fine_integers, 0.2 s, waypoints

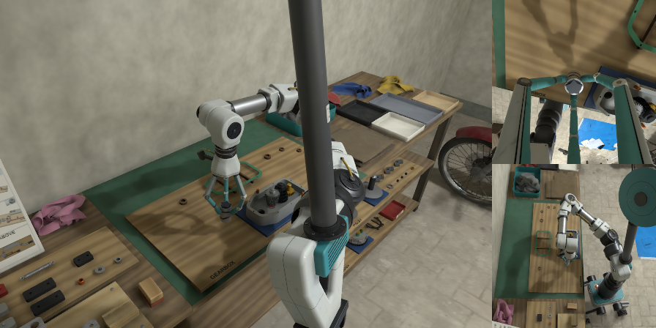R 404 -138 106, 0 -1 -100, -43 -90 1, 30, tips 0 -21 199, 18 11 199, -19 10 199. Base. Camera -107 584 872, 43 -70 -56, -84 -54 3
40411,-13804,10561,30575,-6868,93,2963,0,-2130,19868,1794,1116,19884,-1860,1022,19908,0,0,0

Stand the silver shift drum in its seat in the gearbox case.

38558,-15238,11449,30645,-7024,-79,1497,0,-9,19160,-612,-374,18848,677,-720,18805,-4,49,1
